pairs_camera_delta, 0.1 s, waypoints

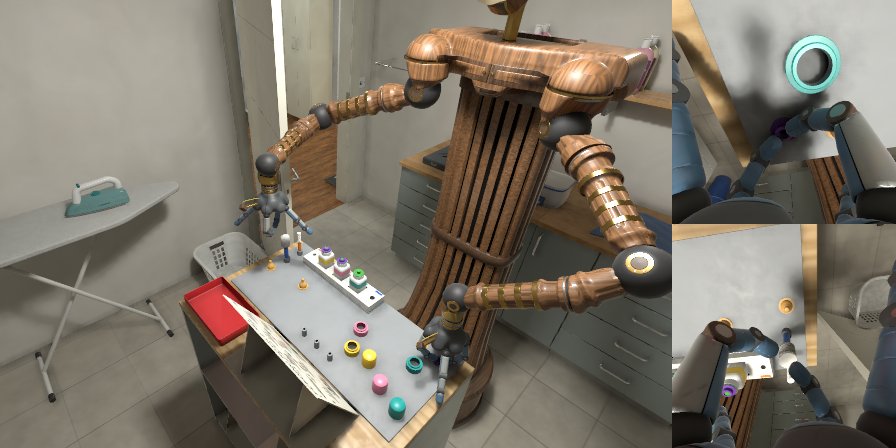R -243 26 1467, -2 82 57, 16 -56 81, 26, tips 0 -23 163, 146 0 158, 0 23 163, -144 0 159. L 331 436 1208, -3 82 57, -97 -16 18, 15, tips 0 17 164, 146 0 157, 0 -18 164, -146 0 157. Base. Camera 1058, 2 -82 -57

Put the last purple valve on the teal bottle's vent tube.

R: position x=+0 y=+1 z=+0 grip=+1 thumb thumb_x=+0 thumb_y=+0 thumb_z=+0 index index_x=+0 index_y=+0 index_z=+0 middle middle_x=+0 middle_y=+0 middle_z=+0 ring ring_x=-2 ring_y=+0 ring_z=-2 | L: position x=+0 y=+0 z=+1 rotation rx=+0.1 ry=-0.3 rz=-0.4 grip=-15 thumb thumb_x=+0 thumb_y=-3 thumb_z=-4 index index_x=-6 index_y=+0 index_z=+5 middle middle_x=+0 middle_y=+6 middle_z=-5 ring ring_x=+7 ring_y=+0 ring_z=+6 | base forward=+0 left=+1 turn_left=+0.0
